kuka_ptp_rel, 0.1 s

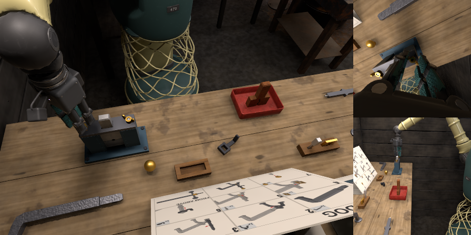R joints 158 14 -17 97 -7 -57 38, 696 -490 168, 0 0 -100, -82 -57 0, 26. Torso joints 432. Base. Camera 1058 -406 629, -48 25 -84, 43 90 1

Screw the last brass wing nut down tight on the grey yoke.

PTP_REL {A1 0.65, A2 2.98, A3 2.75, A4 0.00, A5 -4.74, A6 -0.83, A7 -9.11}
